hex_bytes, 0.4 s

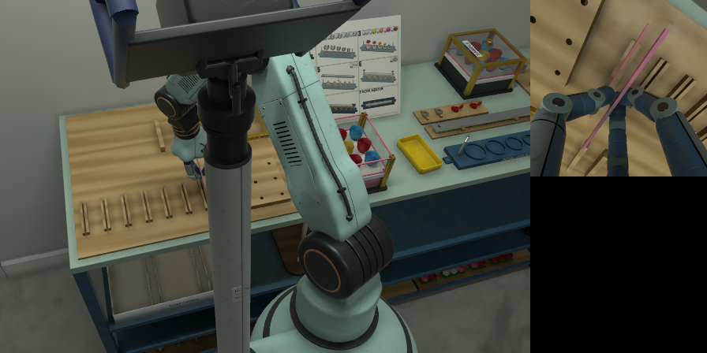R -98 930 811, 14 99 3, -94 14 -31, 0, tips 0 -13 145, 6 1 147, -5 1 147. Base. Camera 1030, 5 75 66, 100 -7 0

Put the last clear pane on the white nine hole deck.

81556571C77883D7F4FE1800800800800800800800800800800800800
